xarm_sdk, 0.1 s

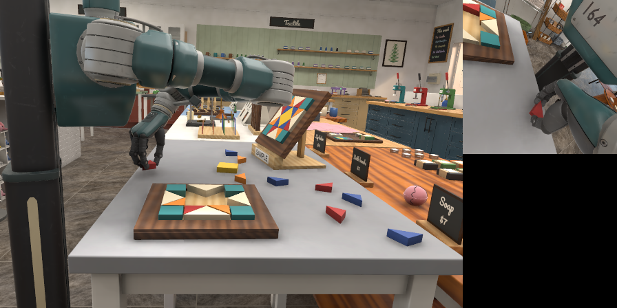R 165 67 33, 0 1 -100, -87 -48 -1, 25, tips 15 25 124, 24 64 125, 6 66 125, -10 40 62, -21 39 56. Base. Camera -3 -810 261, 42 88 -22, 91 -42 5
arm.set_servo_cartesian([165.3, 66.9, 32.9, -179.6, 0.2, -61.0])
arm.set_gripper_position(223)
arm.move_thumb(14.9, 25.0, 124.0)
arm.move_index(23.9, 64.0, 125.4)
arm.move_middle(6.2, 66.3, 125.1)
arm.move_ring(-9.7, 40.1, 62.4)
arm.move_little(-20.7, 39.0, 56.1)
base.move(0.0, 0.0, 0.0)

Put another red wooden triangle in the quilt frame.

arm.set_servo_cartesian([175.0, 39.0, 59.5, -179.7, 0.2, -64.7])
arm.set_gripper_position(94)
arm.move_thumb(15.6, 34.1, 122.0)
arm.move_index(23.0, 60.2, 124.1)
arm.move_middle(6.3, 61.8, 123.5)
arm.move_ring(-9.8, 40.2, 59.7)
arm.move_little(-20.3, 39.0, 53.9)
